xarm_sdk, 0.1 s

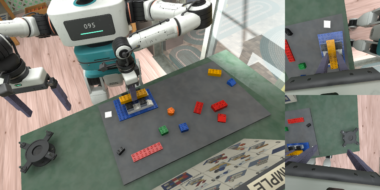R 494 -154 237, 0 0 -100, 0 -100 0, 128. L 364 132 84, 0 0 -100, -97 -22 0, 31. Base. Camera 896 176 718, -64 0 -77, 13 99 -10
right.set_servo_cartesian([494.1, -154.5, 237.0, -179.9, -0.1, -0.1])
right.set_gripper_position(850)
left.set_servo_cartesian([363.7, 132.5, 83.8, -179.9, 0.1, -77.1])
left.set_gripper_position(203)
base.move(0.0, 0.0, 0.0)

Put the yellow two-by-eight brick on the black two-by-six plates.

right.set_servo_cartesian([494.6, -154.4, 236.8, -179.9, 0.0, -0.1])
left.set_servo_cartesian([363.7, 132.5, 67.8, -180.0, 0.1, -77.1])
left.set_gripper_position(139)
base.move(-0.1, 0.0, 0.0)
